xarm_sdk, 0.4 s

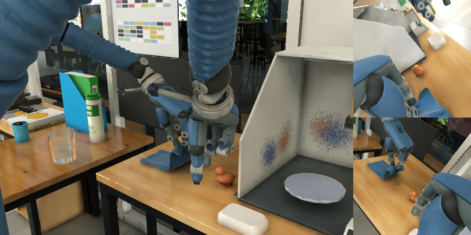R 590 -292 176, -4 10 -99, 93 38 0, 42, tips 26 28 198, 27 121 200, 11 70 120, -19 65 106. L 819 -11 96, 12 -8 -99, -12 99 -10, 0, tips 26 -62 197, 30 -90 199, 11 -72 101, -19 -69 90. Camera -74 -804 585, 71 64 -31, 66 -75 -3
right.set_servo_cartesian([589.7, -291.7, 176.3, -179.9, -6.2, 112.0])
right.set_gripper_position(233)
right.move_thumb(26.5, 27.8, 198.3)
right.move_index(26.5, 121.2, 200.2)
right.move_middle(10.9, 70.3, 119.8)
right.move_ring(-18.5, 64.7, 106.1)
left.set_servo_cartesian([819.2, -11.3, 96.4, -174.5, 6.5, -172.2])
left.set_gripper_position(0)
left.move_thumb(26.3, -62.0, 196.9)
left.move_index(29.9, -90.0, 199.4)
left.move_middle(11.3, -72.2, 101.3)
left.move_ring(-18.6, -69.1, 89.7)

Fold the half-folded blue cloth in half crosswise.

right.set_servo_cartesian([589.6, -291.7, 176.4, -179.8, -6.1, 112.0])
right.move_thumb(26.6, 27.6, 198.3)
right.move_index(26.3, 121.3, 200.1)
right.move_middle(10.9, 69.7, 119.5)
right.move_ring(-18.6, 64.6, 105.8)
left.set_servo_cartesian([814.4, 64.1, 86.6, -156.5, 5.3, -170.9])
left.move_thumb(29.7, -86.8, 187.8)
left.move_index(34.8, -63.2, 188.5)
left.move_middle(11.2, -72.2, 101.1)
left.move_ring(-18.5, -69.1, 89.6)
